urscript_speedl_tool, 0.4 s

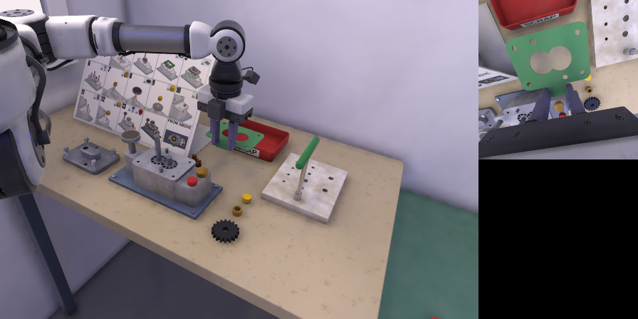R -7 398 626, 1 100 0, 88 0 -48, 31. Base. Camera 517, 4 58 81, 100 -7 0

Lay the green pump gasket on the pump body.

speedl(in_tool([-0.078, -0.049, -0.094, 0.00, 0.00, 0.00]), a=5)
rq_move(189)
set_base([0.000, 0.000, 0.000])
